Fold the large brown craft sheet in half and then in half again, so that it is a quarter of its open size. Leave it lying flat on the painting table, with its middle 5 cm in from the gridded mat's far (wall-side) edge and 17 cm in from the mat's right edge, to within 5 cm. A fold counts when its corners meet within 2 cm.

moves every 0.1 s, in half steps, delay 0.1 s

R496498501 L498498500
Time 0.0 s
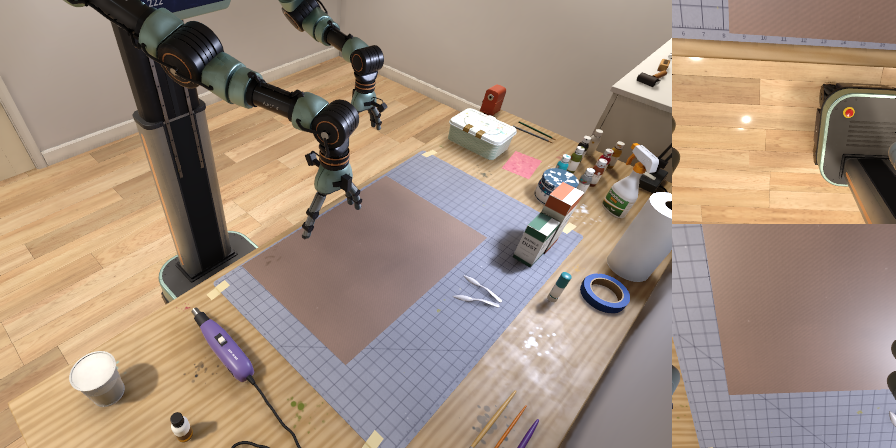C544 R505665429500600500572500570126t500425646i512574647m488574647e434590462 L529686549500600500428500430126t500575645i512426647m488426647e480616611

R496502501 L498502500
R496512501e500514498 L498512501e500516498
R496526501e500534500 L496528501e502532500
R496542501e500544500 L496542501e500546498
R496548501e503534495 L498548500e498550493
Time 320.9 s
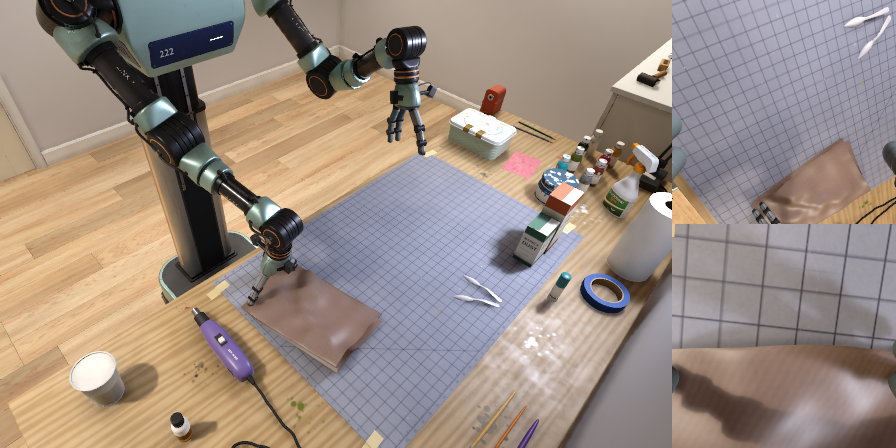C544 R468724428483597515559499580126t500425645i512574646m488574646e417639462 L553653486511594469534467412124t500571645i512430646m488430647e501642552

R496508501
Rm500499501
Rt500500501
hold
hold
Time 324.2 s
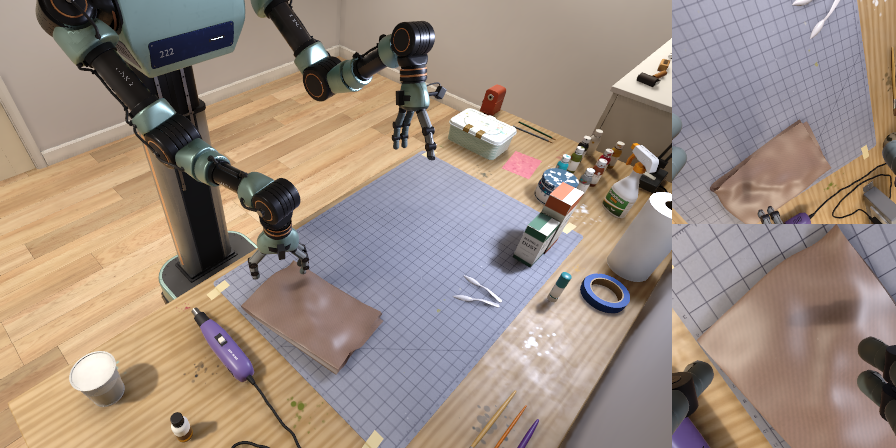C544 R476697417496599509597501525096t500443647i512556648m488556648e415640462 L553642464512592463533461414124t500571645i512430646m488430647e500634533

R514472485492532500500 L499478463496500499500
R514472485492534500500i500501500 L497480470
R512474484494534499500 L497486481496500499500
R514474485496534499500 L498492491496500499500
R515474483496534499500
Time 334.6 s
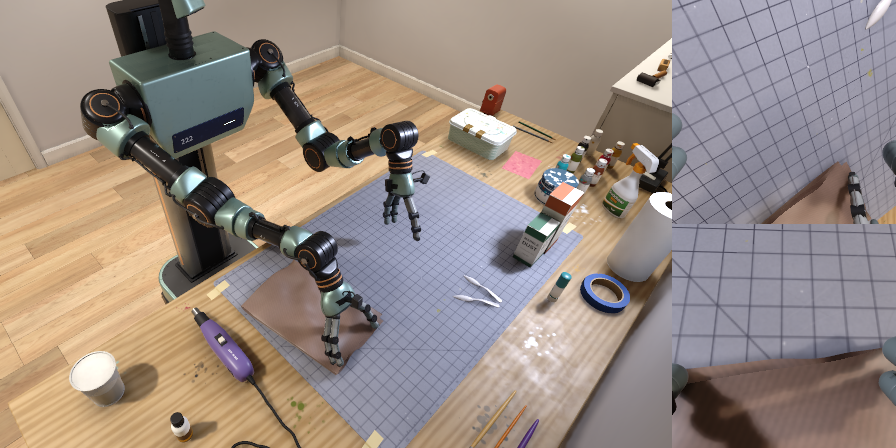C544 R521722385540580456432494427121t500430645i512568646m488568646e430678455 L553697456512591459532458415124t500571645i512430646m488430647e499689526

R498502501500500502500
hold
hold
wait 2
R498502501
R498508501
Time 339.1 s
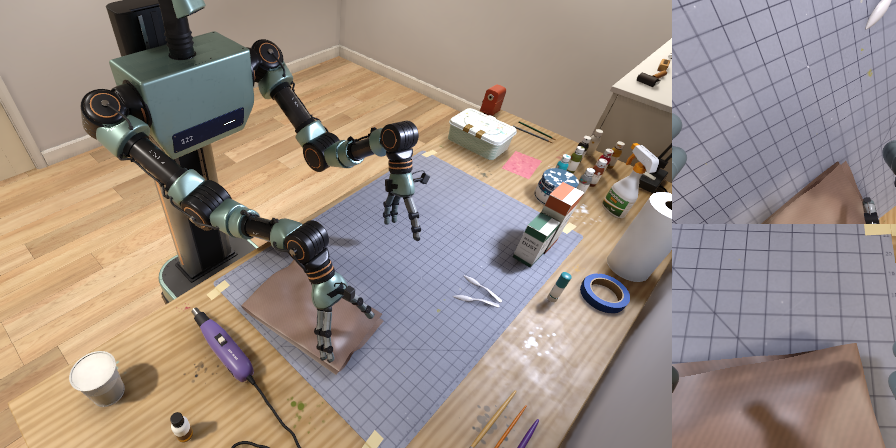C544 R515711384541583462434498425126t500425645i512574646m488575647e429680454 L553697456512591459532458415124t500571645i512430646m488430647e499689526

R479480518532484494500
R479484518532484496500
R481486518530484495500
R482498516528488495500
R483510512522492495500
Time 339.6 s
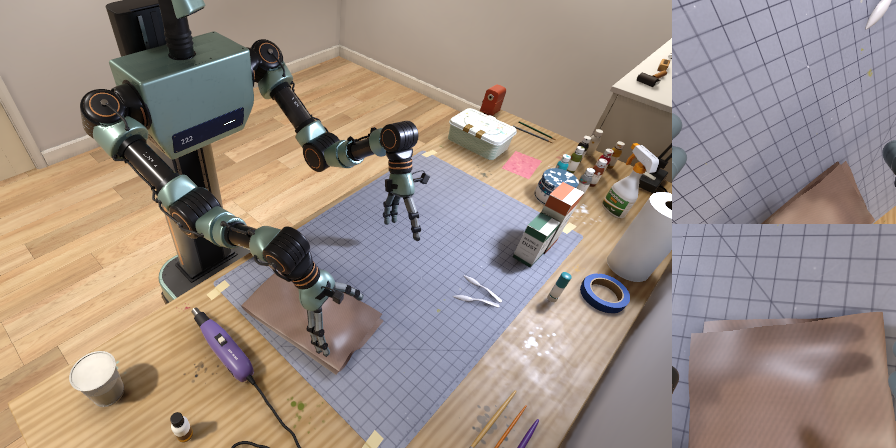C544 R511707389549587492446523419126t500425645i512574646m488574647e424678445 L553697456512591459532458415124t500571645i512430646m488430647e499689526

R488518507513496499500
R493522502
R496520501
R496520499
R495518497
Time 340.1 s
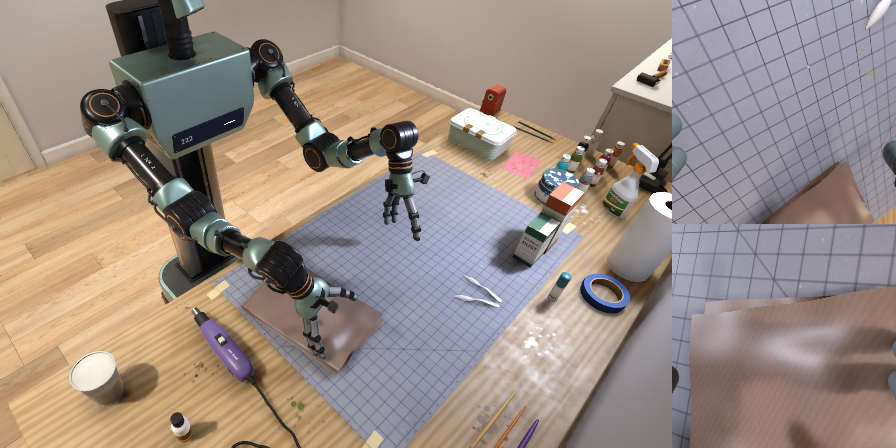C544 R509713390550587500448530420126t500425645i512574646m488574647e422679442 L553697456512591460532458415124t500571645i512430646m488430647e499689526

R495516497
R494512499
R496510499
hold
hold
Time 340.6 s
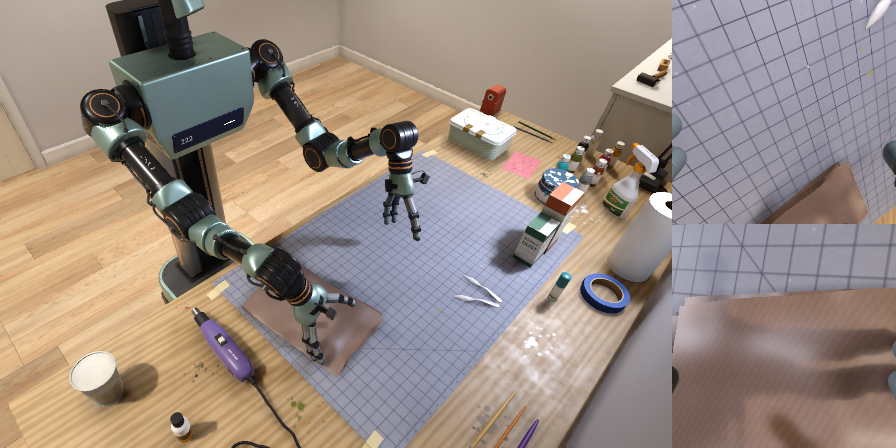C544 R508717389550587500448530420126t500425645i512574646m488574647e421680442 L553697456512591459532458415124t500571645i512430646m488430647e499689526

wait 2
Rm500499499
hold
R500502502
R500506502m500501500
R497506503
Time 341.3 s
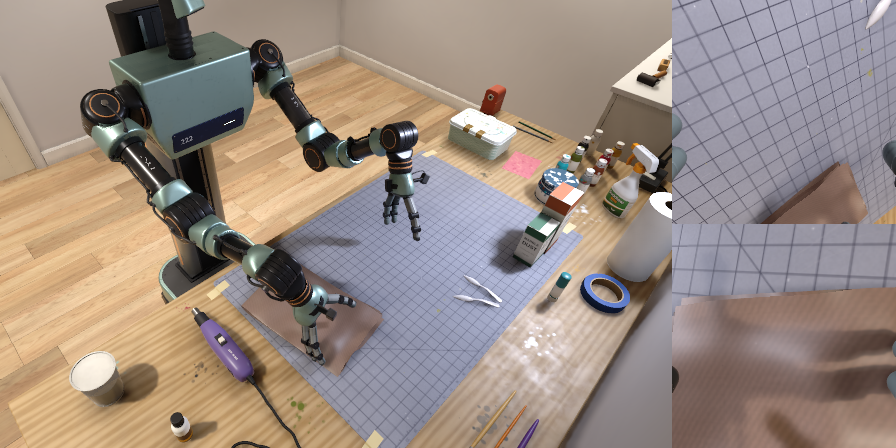C544 R508717389550587500448530420126t500425645i512574646m488573646e421680442 L553697456512591460532458415124t500571645i512430646m488430647e499689526

R497506503
hold
R498504501
hold
R498504501502500499500
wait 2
R498486501
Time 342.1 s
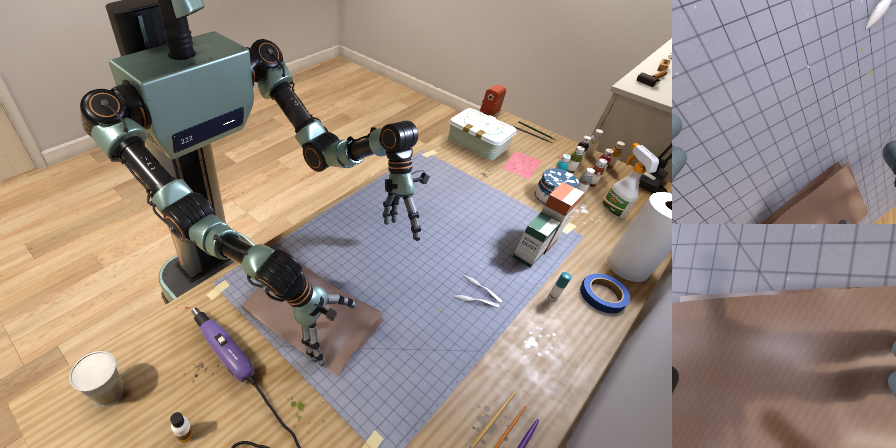C544 R508718389550587499448529420126t500425645i512574646m488574646e421681443 L553697456512591459532458415124t500571645i512430646m488430647e499689526

R497468503
R494458507
R486460513
R478472523505498505500
R470484528508498510500
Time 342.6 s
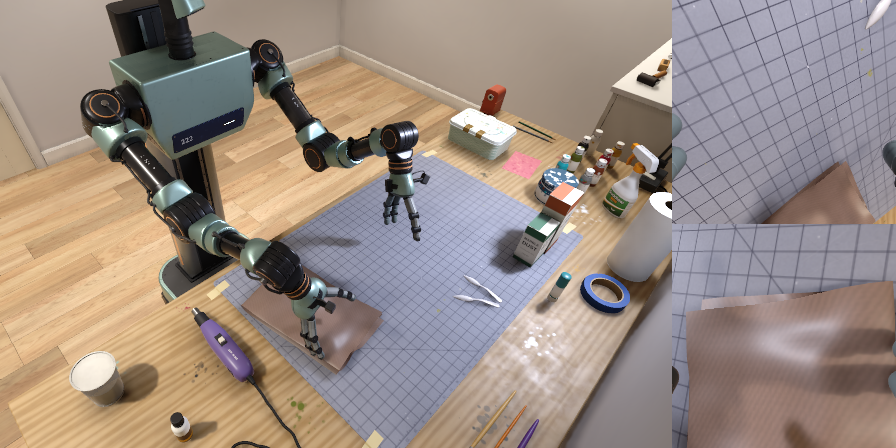C544 R507711391550586500448530420126t500425645i512574646m488574646e421681443 L553697456512591460532458415124t500571645i512430646m488430647e499689526

R469496527506498510500
R470504523
R479512518
R490516506
R496520499
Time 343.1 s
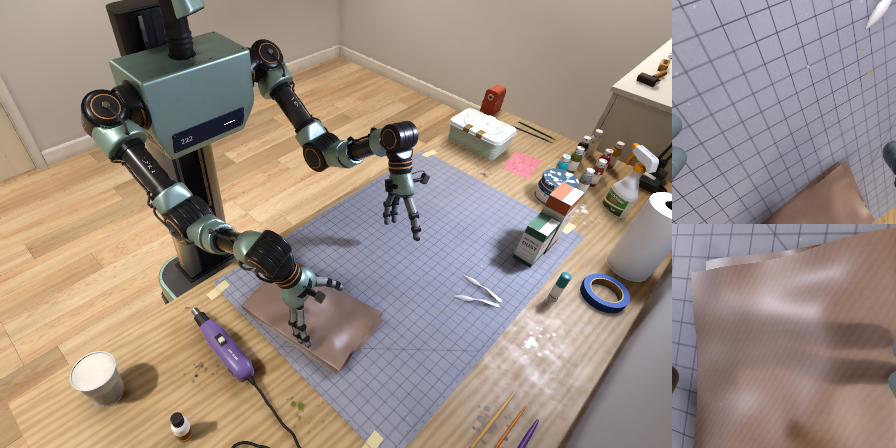C544 R500711397545589504447530421126t500425645i512574646m488574646e419686446 L553697456512591460532458415124t500571645i512430646m488430647e499689526

R495522497
R495518497
R495514497
R497510497
R496510499
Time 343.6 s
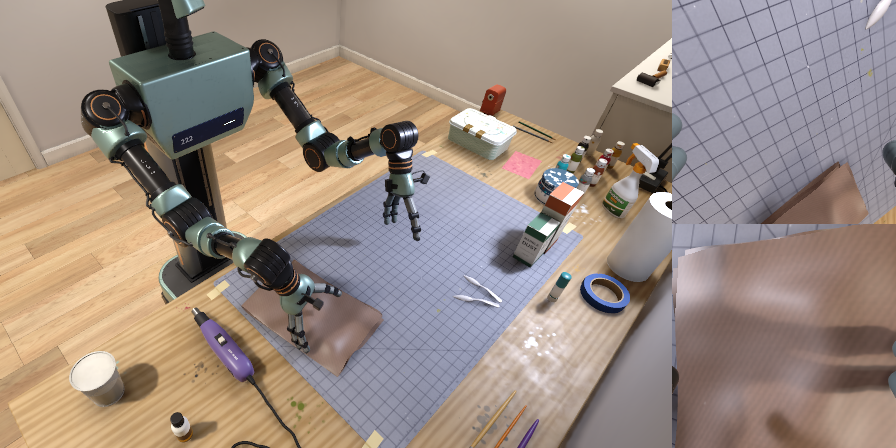C544 R500716396545589504447530421126t500425645i512574646m488574646e418688446 L553697456512591460532458415124t500571645i512430646m488430647e499689526

hold
hold
hold
hold
Rm500499500
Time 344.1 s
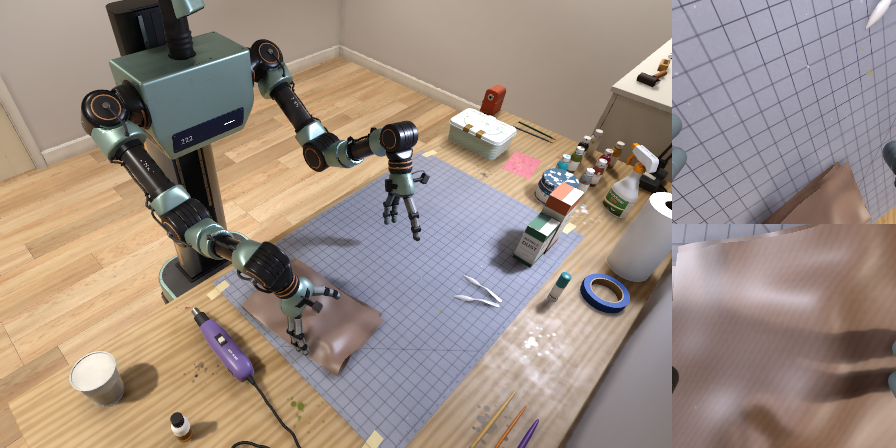C544 R499718396545589504447530421126t500425645i512574646m488574646e417688446 L553697456512591459532458415124t500571645i512430646m488430647e499689526

R500498500
hold
hold
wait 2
R500502502
R500506502
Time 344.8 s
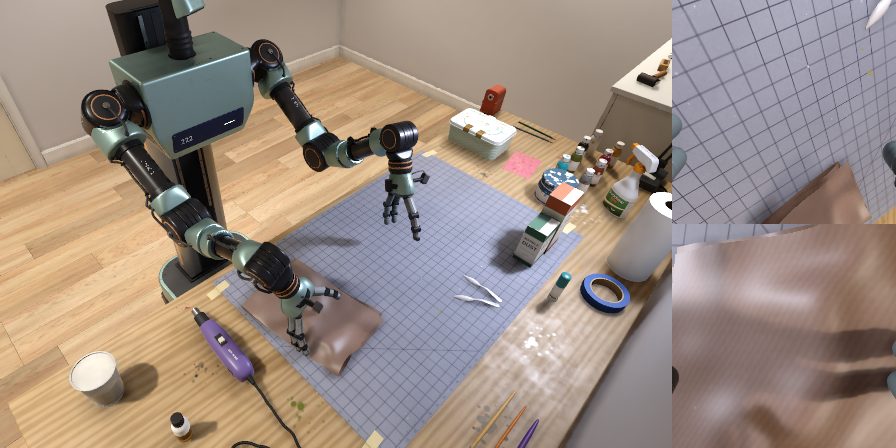C544 R500717395545589504447530421126t500425645i512574646m488574646e417688446 L553697456512591460532458415124t500571645i512430646m488430647e499689526

R500508502
R498508501m500500501
R498508501
hold
hold
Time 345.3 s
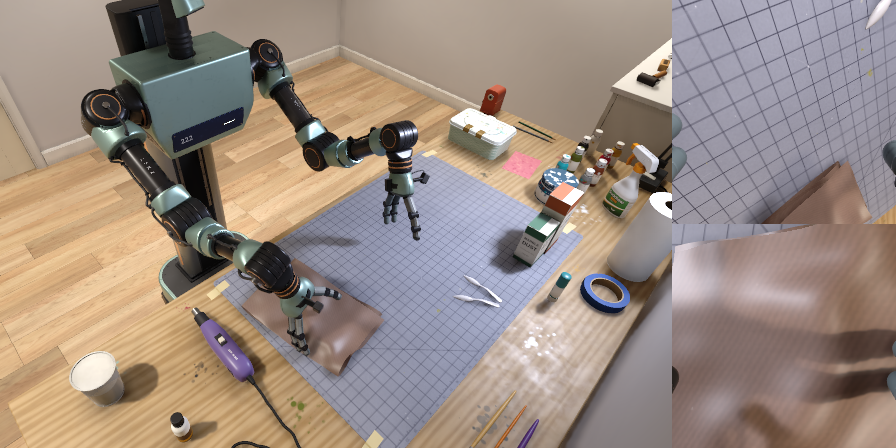C544 R500718395545589503447529420126t500425645i512574646m488574647e417688446 L553697456512591459532458415124t500571645i512430646m488430647e499689526

Rm500501500
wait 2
R498490501m500501499
R495474503
R492460506
R485460513
